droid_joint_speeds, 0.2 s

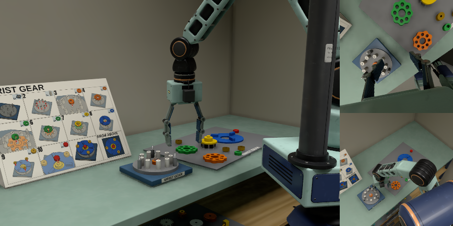R joints -47 24 1 115 -7 38 44, 344 320 98, 8 -1 -100, 16 -99 3, 88. Torso joints 381. Base. Camera -691 492 386, 97 -12 -19, -12 -99 0

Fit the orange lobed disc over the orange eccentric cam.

[0.40, -0.08, 0.18, 0.11, 0.05, -0.04, -0.83, 0.37, 0.000, 0.000, 0.000, 0.00]
